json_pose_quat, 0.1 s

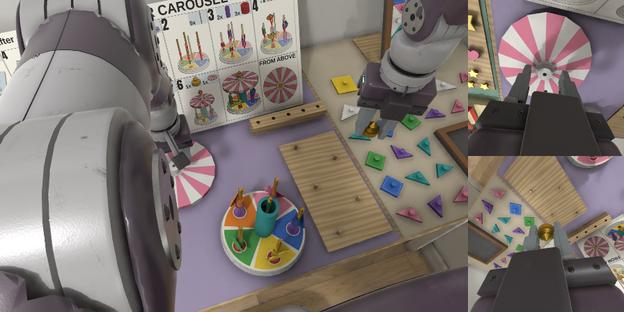R 394 -221 1010, 0 0 -100, 50 86 0, 28. L 533 126 853, 0 0 -100, 0 -100 0, 50. Base. Camera 149 109 1469, 49 -16 -86, -31 -95 0
{"right": {"position": [0.394, -0.221, 1.010], "rotation": [0.001, -0.260, -0.966, 0.001], "gripper": 0.028}, "left": {"position": [0.533, 0.126, 0.853], "rotation": [0.000, -1.000, -0.001, 0.001], "gripper": 0.050}, "base": [0.000, 0.000, 0.000]}

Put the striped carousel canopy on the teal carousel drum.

{"right": {"gripper": 0.018}, "left": {"position": [0.532, 0.127, 0.844], "rotation": [0.000, -1.000, -0.001, 0.000]}}
